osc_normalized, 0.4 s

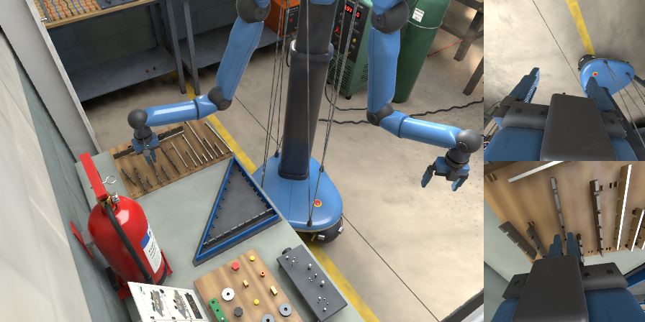R 346 -593 55, 0 0 -100, -59 80 0, 13. L 343 503 111, 0 0 -100, 0 -100 0, 94. Base. Camera 1222 -51 1154, -64 -12 -76, -17 99 -2

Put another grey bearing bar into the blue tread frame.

[0.000, -0.001, -0.057, 0.000, 0.000, 0.000, 0.73, 0.000, 0.000, 0.000, 0.000, 0.000, 0.000, -1.00, 0.000, 0.000, 0.000]
